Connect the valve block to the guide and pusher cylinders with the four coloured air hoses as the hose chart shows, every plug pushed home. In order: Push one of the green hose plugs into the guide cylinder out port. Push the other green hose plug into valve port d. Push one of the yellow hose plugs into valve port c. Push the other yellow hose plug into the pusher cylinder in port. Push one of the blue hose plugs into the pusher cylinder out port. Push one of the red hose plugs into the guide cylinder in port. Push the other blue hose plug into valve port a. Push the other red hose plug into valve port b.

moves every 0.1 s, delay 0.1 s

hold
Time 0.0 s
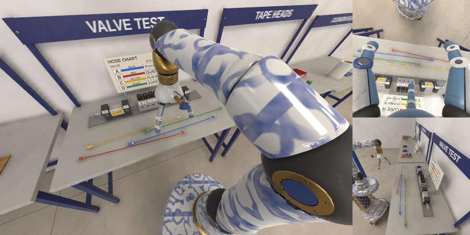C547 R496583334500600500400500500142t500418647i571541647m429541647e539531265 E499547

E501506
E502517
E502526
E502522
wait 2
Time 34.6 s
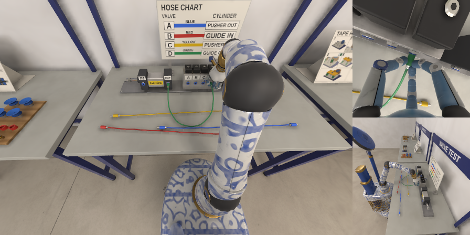C552 R557610398501593537599504488008t500483646i504507644m493507643e536536297 E500553

hold
Rt500523487
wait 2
Rt500512494i490491492m510493494
Rt500500501i499500500m501500500
Rt500499500i501501500m499500500
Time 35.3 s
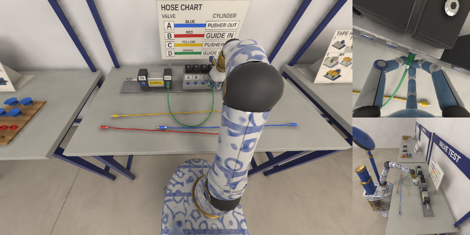C552 R557610398501593537599504488009t500482647i504507644m492507643e536536297 E500553

Rt500499500i501501500m498501500
Rt500499499i501501499
Rt500498499i502501499m498501499
Rt500497499i502501500m498501500
hold
Rt500499500i507502501m496501501
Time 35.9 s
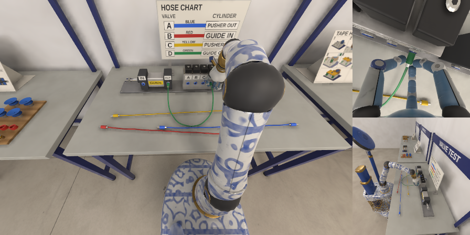C552 R557610398501593537599504488016t500478646i507509644m490509643e536536297 E500553

Rt500502500i509502502m495501502
Ri509502502m494501502
Ri506501502m495501503
hold
Rm498501501
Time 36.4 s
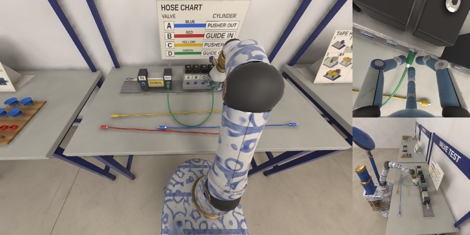C552 R557610398501593537599504488025t500479646i517511646m483510646e536536297 E500553

hold
R500495498t500497500i503501500m497502500
R500487495
R497477490500499500500t500494500i506503500m495503500
R492470485500497500500t500493500i507504500m494503500
R481473482500493500500
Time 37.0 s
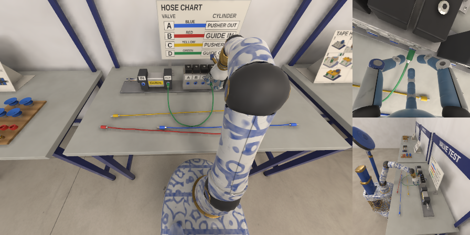C552 R556603395501593537599504489034t500475646i521513646m479513646e537534291 E500553

R465486482499487500500
R454496483499483500500m498501500
R450501483499482500500
R450502483499481500500
R450502484499481500500
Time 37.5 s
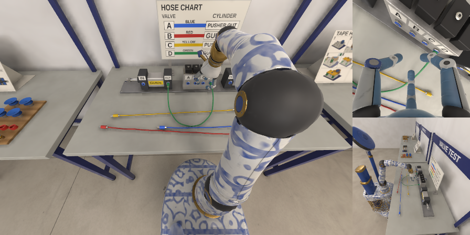C552 R535598385492593535599503516044t500470646i526515646m474515647e536531281 E500553

R450501484500482501500
R450500483500482501500
R449500483499481501500
R450500484499481500500
R450500484499482500500
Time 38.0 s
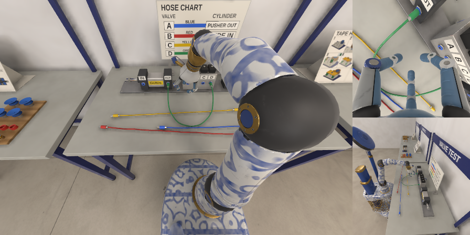C552 R507598377480593530588503548044t500470646i526515646m474515647e535531278 E500553

R450500484499482501500
R450500484499481501500
R450500484500481500500
R449500484500482500500
R450500484500482501500
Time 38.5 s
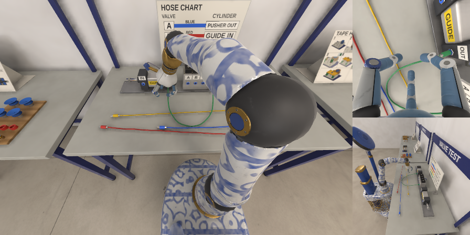C552 R480598368472594521566503575044t500470646i526515646m474515647e530532281 E500553

R450500484499481501500
R450501484499481501500
R450504484500482501500
R449505484500482501500
R450506484500482500500
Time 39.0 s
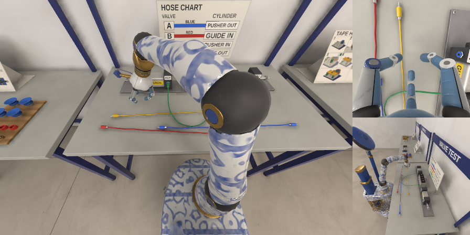C552 R452600359467594510538504593044t500470646i526515646m474515647e520535289 E500553

R450508484500482500500
R452508485500482501500
R455508486500484501500
R463507489500487501500e476515510
R474505492500491501500
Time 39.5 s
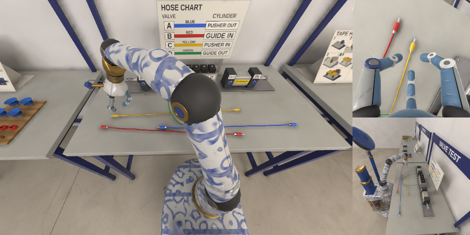C552 R429603352466594499509504599044t500470646i526515646m474515647e509542296 E500553

R486502495500494501500
R495501498
hold
hold
hold
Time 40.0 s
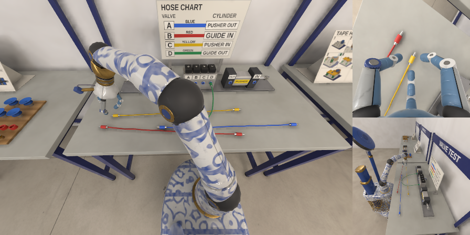C552 R421605349466594496499504600044t500470646i526515646m474515647e504545298 E500553

R500499500
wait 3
R501507503t500504500i496497500m504498500
R503515506
R504524509m504498500
R505528510t500503500i496498499m504497499
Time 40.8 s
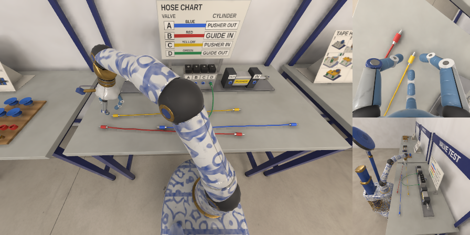C552 R422609351466594496499504600038t500473646i523513646m477513647e504546299 E500553

R504527508t500510497i487493495m513492495
R503521506t500502500i497498499m503498499
R502516503t500498501i502501501m498502501
R501514501t500495502
R500512500
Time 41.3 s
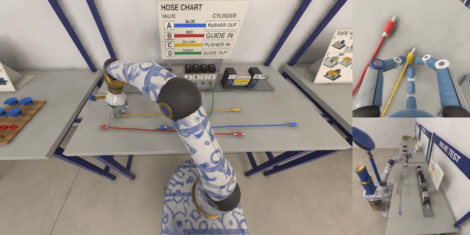C552 R423621354466594496499504600029t500476646i519511645m481511645e504547302 E500553

R500510500
R500508500m496502502
Rt500505500i497498500m498500503
R498505499
Rt500505500i496498500
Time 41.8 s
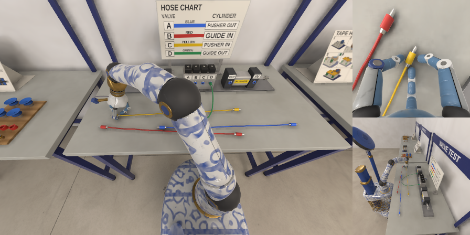C552 R424624355466594496500504600026t500477647i520511646m486509643e503547302 E500553

Rt500505500i496498500m497500504
Rt500505500i496498500m497500504
Rt500505500i496498500m497500504
Rt500500499i496498500m493502503
Rt500505498i496497498m499499501
